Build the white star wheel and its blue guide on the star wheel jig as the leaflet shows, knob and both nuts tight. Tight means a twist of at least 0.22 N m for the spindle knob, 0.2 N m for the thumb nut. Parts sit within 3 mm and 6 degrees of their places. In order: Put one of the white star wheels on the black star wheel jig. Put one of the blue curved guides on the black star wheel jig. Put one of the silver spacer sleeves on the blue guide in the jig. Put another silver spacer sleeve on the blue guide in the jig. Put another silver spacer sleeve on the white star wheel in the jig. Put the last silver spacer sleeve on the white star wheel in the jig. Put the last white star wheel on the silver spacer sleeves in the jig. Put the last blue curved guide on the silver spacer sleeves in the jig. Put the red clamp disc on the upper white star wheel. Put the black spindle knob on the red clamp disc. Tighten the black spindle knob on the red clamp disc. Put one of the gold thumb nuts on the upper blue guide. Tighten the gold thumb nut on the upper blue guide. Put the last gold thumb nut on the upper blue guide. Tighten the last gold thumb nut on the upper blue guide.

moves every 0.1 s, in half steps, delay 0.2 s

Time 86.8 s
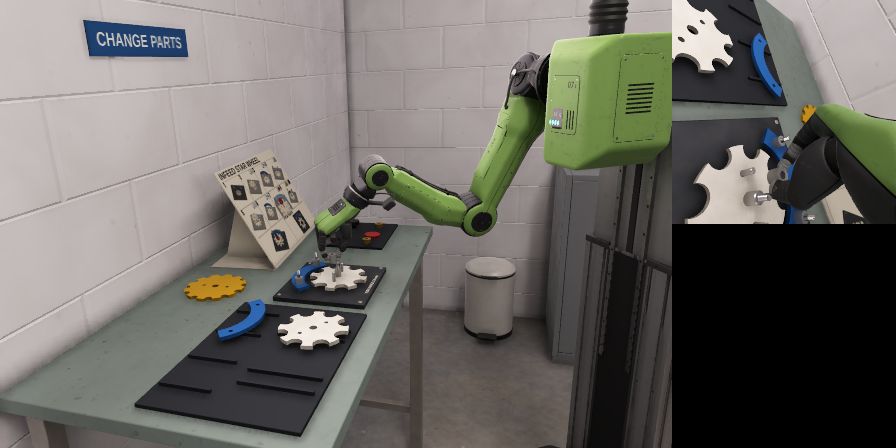C517 R493611536489595529409502460005t515533624i516560625m507545562r490543555e583595553

hold
hold
hold
hold
Rt500511497i502487496
R502502501496502502500
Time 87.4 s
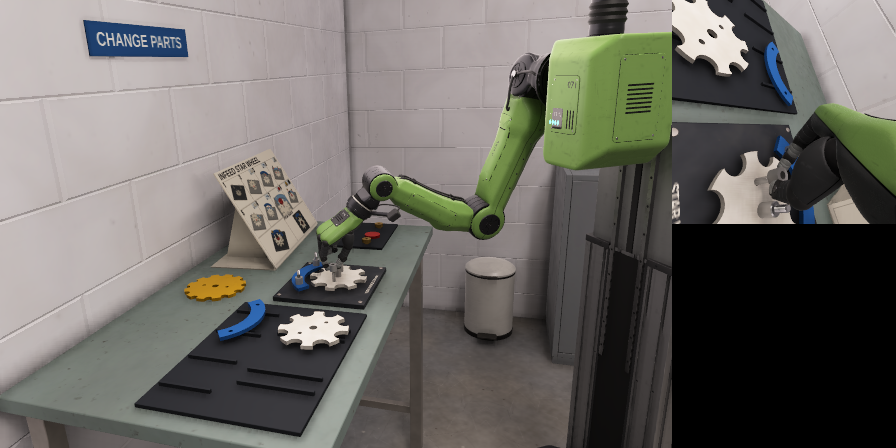C517 R494615535487595528410500457005t515533624i516560625m507545562r490543555e585596553

R502504501495506504500
R502506504
R501508503
R500510500500500500500
R500510500
R503512499
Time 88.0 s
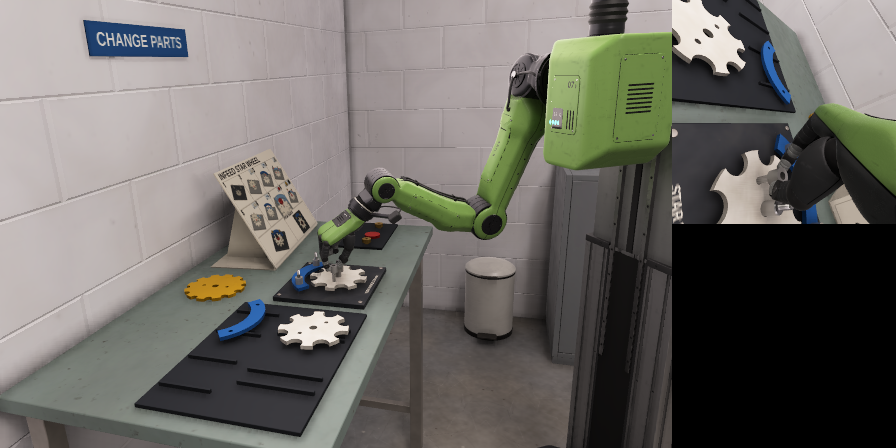C517 R494616535486595526409498459005t515532624i516559625m507545562r490543555e587597554

R503512499t501510497i502489496
R503512499
R502512501
R502512501i502487495
R500512500500498500500t501510497
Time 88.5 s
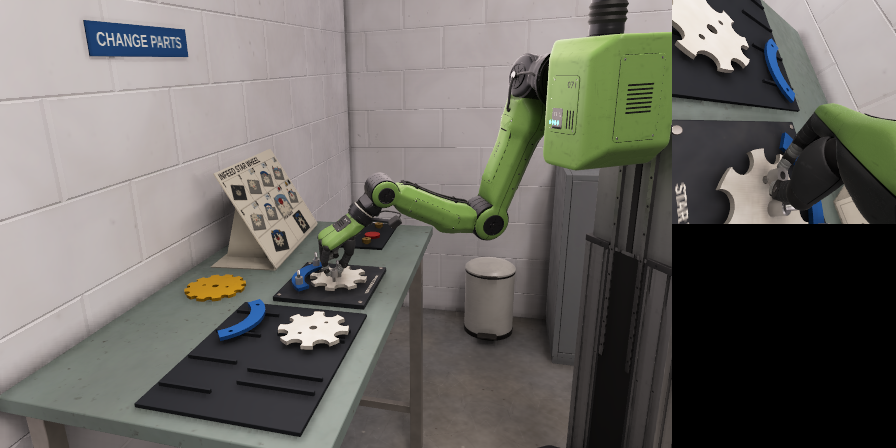C517 R494619535486596526409498459005t515533624i516560625m507545562r490543555e588597554

R500510500
R500508500
Rt500509498i502489497
hold
hold
